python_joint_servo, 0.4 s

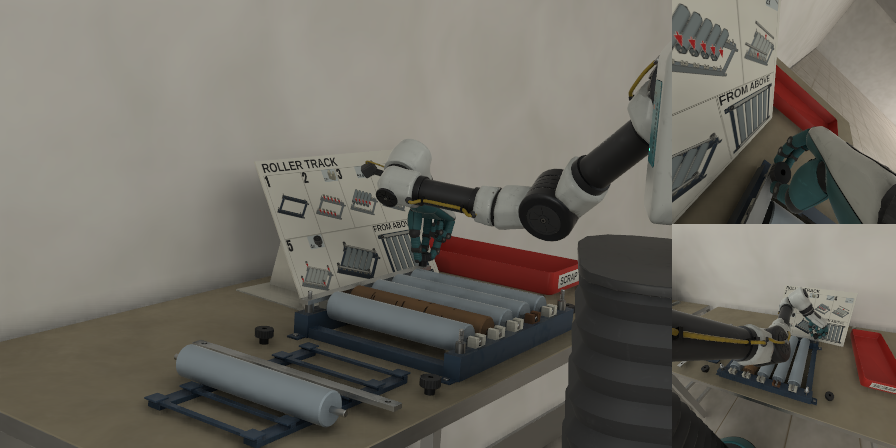R joints 33 32 57 -11 -97 92, 437 -609 89, 0 0 -100, -38 -93 0, 22, tips 15 27 124, 26 64 125, 6 66 125, -10 42 56, -22 42 51. Torso joints 430. Base. Camera 189 1366 532, 21 -96 -19, -97 -22 5
arm.servo_j([0.584, 0.555, 0.999, -0.194, -1.689, 1.602])
arm.gripper.move(0.022)
arm.move_thumb(0.015, 0.027, 0.124)
arm.move_index(0.026, 0.064, 0.125)
arm.move_middle(0.006, 0.066, 0.125)
arm.move_ring(-0.010, 0.042, 0.056)
arm.move_little(-0.022, 0.042, 0.051)
torso.move(0.430)
base.move(0.000, 0.000, 0.000)

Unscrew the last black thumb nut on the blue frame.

arm.servo_j([0.414, 0.625, 1.227, -0.071, -1.585, 1.378])
arm.gripper.move(0.008)
arm.move_thumb(0.020, 0.067, 0.106)
arm.move_index(0.020, 0.042, 0.117)
arm.move_middle(0.005, 0.047, 0.116)
arm.move_ring(-0.011, 0.043, 0.056)
arm.move_little(-0.021, 0.042, 0.051)
